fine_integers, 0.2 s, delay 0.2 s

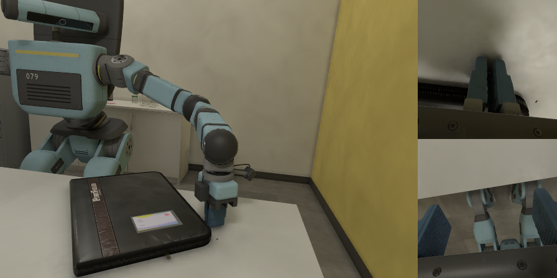R 589 31 287, 0 0 -100, 0 -100 0, 94. L 617 769 14, 0 1 -100, 82 57 1, 6. Camera 1188 813 337, -97 -12 -23, -14 99 7
58854,3063,28745,-31407,11,-3,9400,61740,76894,1424,-14500,-27840,-128,642

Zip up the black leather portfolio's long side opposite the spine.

58898,3129,28730,-31418,11,4,9400,59388,75243,1058,-14421,-27470,-248,0
